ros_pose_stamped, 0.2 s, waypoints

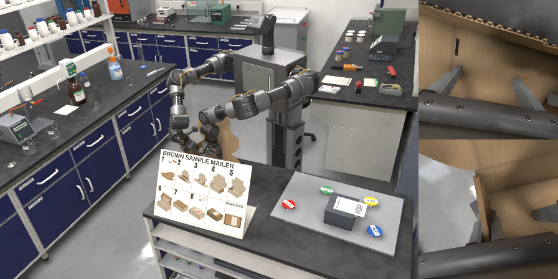R 472 -155 912, -54 0 -84, 0 100 0, 10. L 481 -11 905, 1 0 -100, 2 -100 0, 99. Base. Camera 1415 1117 1995, -53 -65 -54, -73 68 -9
right_pose: {position: {x: 0.4718, y: -0.1549, z: 0.9121}, orientation: {x: 0.002, y: -0.960, z: -0.001, w: 0.280}}
right_gripper: {position: 0.0095}
left_pose: {position: {x: 0.4808, y: -0.0112, z: 0.9048}, orientation: {x: 1.000, y: 0.010, z: 0.003, w: 0.000}}
left_gripper: {position: 0.0991}
base: {forward: 0.0000, left: 0.0000, turn_left: 0.000}

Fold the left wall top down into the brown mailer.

right_pose: {position: {x: 0.4701, y: -0.1549, z: 0.9010}, orientation: {x: 0.003, y: -0.955, z: -0.001, w: 0.296}}
right_gripper: {position: 0.0089}
left_pose: {position: {x: 0.4811, y: -0.0103, z: 0.8957}, orientation: {x: 1.000, y: 0.011, z: -0.002, w: 0.000}}
left_gripper: {position: 0.0992}
